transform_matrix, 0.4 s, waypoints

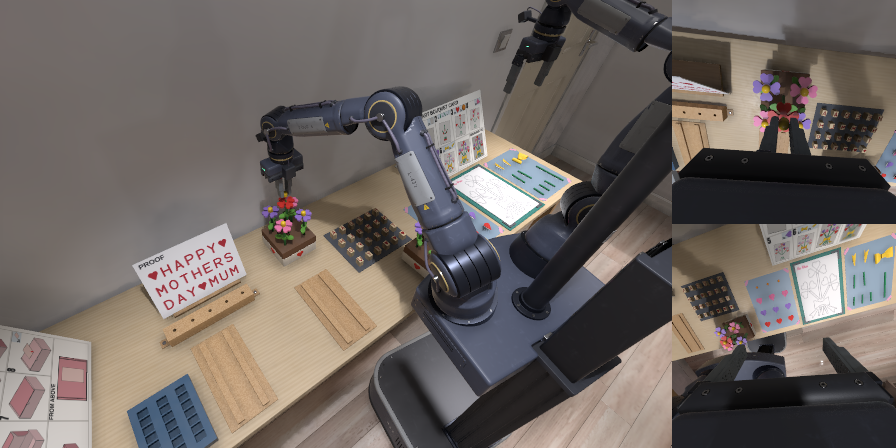R 402 -251 522, 0 0 -100, 0 -100 0, 110. L 551 414 248, 0 0 -100, 20 -98 0, 15. Base. Camera -189 653 924, 60 -34 -73, -45 -89 4
right matrix: 1.000 0.000 -0.002 0.402 0.000 -1.000 -0.001 -0.251 -0.002 0.001 -1.000 0.522; gripper: 0.110
left matrix: 0.980 0.199 -0.001 0.551 0.199 -0.980 -0.003 0.414 -0.002 0.002 -1.000 0.248; gripper: 0.015
base: 0.000 0.000 0.000

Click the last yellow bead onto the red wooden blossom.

right matrix: 1.000 0.000 -0.001 0.402 0.000 -1.000 -0.001 -0.251 -0.001 0.001 -1.000 0.522
left matrix: 0.980 0.199 -0.001 0.548 0.199 -0.980 -0.003 0.414 -0.001 0.003 -1.000 0.238; gripper: 0.000
